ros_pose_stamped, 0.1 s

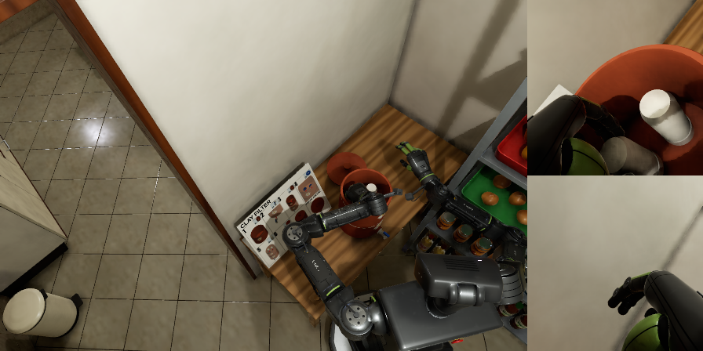R 622 -196 317, 81 13 -58, 57 8 82, 55, tips 15 12 125, 24 82 126, 6 82 125, -10 40 66, -21 39 60. L 487 26 280, 1 0 -100, -99 -16 -1, 41, tips 15 -18 125, 23 -73 126, 6 -74 126, -10 -40 66, -22 -39 59. Base. Camera -49 363 1645, 48 1 -88, -21 -97 -13
right_pose: {position: {x: 0.6216, y: -0.1960, z: 0.3170}, orientation: {x: 0.579, y: 0.673, z: 0.351, w: 0.298}}
right_gripper: {position: 0.0552}
right_thumb: {thumb_x: 0.0150, thumb_y: 0.0116, thumb_z: 0.1246}
right_index: {index_x: 0.0239, index_y: 0.0818, index_z: 0.1256}
right_middle: {middle_x: 0.0061, middle_y: 0.0818, middle_z: 0.1255}
right_ring: {ring_x: -0.0102, ring_y: 0.0403, ring_z: 0.0659}
right_little: {little_x: -0.0212, little_y: 0.0392, little_z: 0.0597}
left_pose: {position: {x: 0.4867, y: 0.0262, z: 0.2799}, orientation: {x: -0.761, y: 0.648, z: -0.004, w: 0.001}}
left_gripper: {position: 0.0405}
left_thumb: {thumb_x: 0.0153, thumb_y: -0.0178, thumb_z: 0.1249}
left_index: {index_x: 0.0235, index_y: -0.0727, index_z: 0.1257}
left_middle: {middle_x: 0.0059, middle_y: -0.0741, middle_z: 0.1259}
left_ring: {ring_x: -0.0099, ring_y: -0.0402, ring_z: 0.0660}
left_little: {little_x: -0.0216, little_y: -0.0389, little_z: 0.0594}
base: {forward: 0.0000, left: 0.0000, turn_left: 0.000}

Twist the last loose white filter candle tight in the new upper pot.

right_pose: {position: {x: 0.6213, y: -0.1945, z: 0.3175}, orientation: {x: 0.579, y: 0.673, z: 0.351, w: 0.299}}
right_gripper: {position: 0.0553}
right_thumb: {thumb_x: 0.0151, thumb_y: 0.0110, thumb_z: 0.1246}
right_index: {index_x: 0.0239, index_y: 0.0816, index_z: 0.1256}
right_middle: {middle_x: 0.0059, middle_y: 0.0811, middle_z: 0.1255}
right_little: {little_x: -0.0208, little_y: 0.0393, little_z: 0.0598}
left_pose: {position: {x: 0.4864, y: 0.0280, z: 0.2789}, orientation: {x: -0.758, y: 0.652, z: 0.000, w: -0.001}}
left_gripper: {position: 0.0260}
left_thumb: {thumb_x: 0.0153, thumb_y: -0.0278, thumb_z: 0.1230}
left_index: {index_x: 0.0235, index_y: -0.0717, index_z: 0.1247}
left_middle: {middle_x: 0.0059, middle_y: -0.0720, middle_z: 0.1239}
left_ring: {ring_x: -0.0099, ring_y: -0.0402, ring_z: 0.0630}
left_little: {little_x: -0.0206, little_y: -0.0399, little_z: 0.0574}
base: {forward: -0.0001, left: 0.0000, turn_left: 0.000}
